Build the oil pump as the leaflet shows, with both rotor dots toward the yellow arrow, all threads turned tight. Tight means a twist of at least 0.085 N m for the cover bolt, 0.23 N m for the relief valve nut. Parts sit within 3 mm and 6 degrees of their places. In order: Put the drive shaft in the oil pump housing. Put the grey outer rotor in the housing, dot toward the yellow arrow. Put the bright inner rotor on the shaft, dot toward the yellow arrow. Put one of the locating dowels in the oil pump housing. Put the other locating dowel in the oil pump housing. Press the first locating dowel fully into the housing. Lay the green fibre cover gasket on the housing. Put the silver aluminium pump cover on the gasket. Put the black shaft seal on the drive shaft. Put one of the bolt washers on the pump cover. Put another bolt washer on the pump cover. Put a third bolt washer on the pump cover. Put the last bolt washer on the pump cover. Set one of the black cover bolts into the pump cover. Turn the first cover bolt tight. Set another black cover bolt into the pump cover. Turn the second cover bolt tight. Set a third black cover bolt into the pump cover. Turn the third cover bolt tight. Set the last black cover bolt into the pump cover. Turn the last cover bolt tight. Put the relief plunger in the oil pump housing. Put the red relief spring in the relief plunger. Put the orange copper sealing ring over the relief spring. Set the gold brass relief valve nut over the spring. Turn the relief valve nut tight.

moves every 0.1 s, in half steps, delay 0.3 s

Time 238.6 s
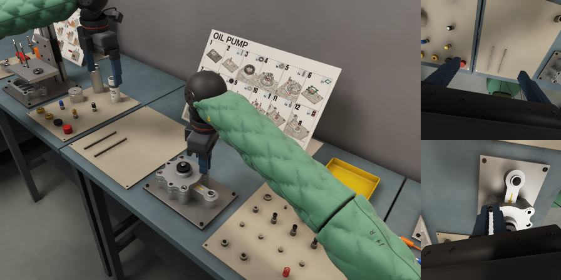C538 R499637398501600501466501406009e566605295 L428606458499600499576500435110e308585446

R501498498500500500508
hold
hold
hold
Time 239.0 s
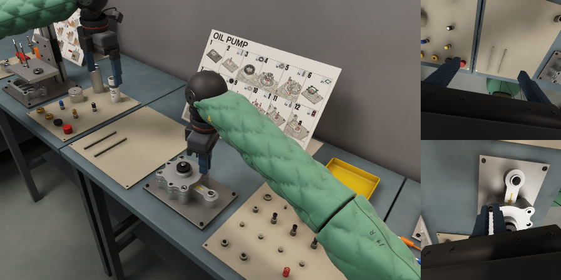C538 R499637398501600500466500406009e566605295 L428606458499600499576500435110e308585446

hold
hold
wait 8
R499496498500486500500
R499496498500462500500
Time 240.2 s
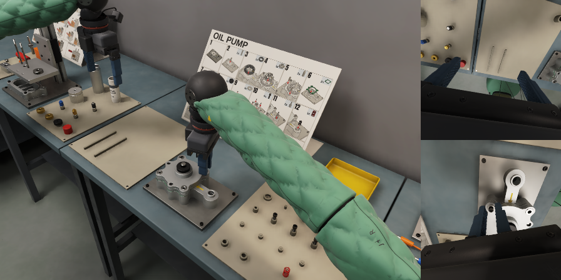C538 R499637399501600500466500406017e566605295 L428606458499600499576500435110e308585446

R499496496501442498500
R501498496501436498500
R501498498500434500500
R501498498500436500500
